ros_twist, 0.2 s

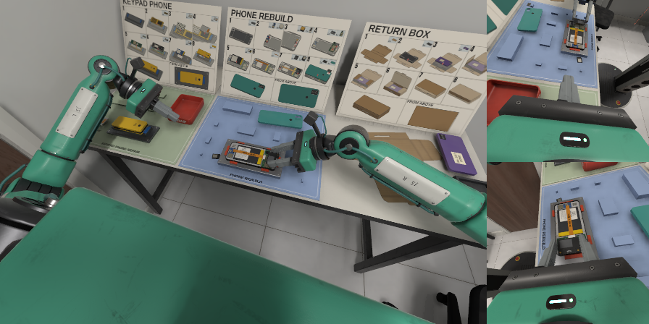R 499 66 47, -6 82 -57, 100 8 0, 45. L 502 394 98, 6 -82 -57, -100 -8 0, 0. Base. Camera 123 26 534, 54 20 -81, 34 -94 0

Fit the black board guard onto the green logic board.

right_twist: {linear: {x: 0.000, y: 0.015, z: -0.030}, angular: {x: 0.00, y: 0.00, z: 0.00}}
right_gripper: {position: 0.044}
left_twist: {linear: {x: 0.000, y: 0.000, z: 0.000}, angular: {x: 0.00, y: 0.00, z: 0.00}}
left_gripper: {position: 0.000}
cmd_vel: {linear: {x: 0.000, y: 0.000}, angular: {z: 0.00}}
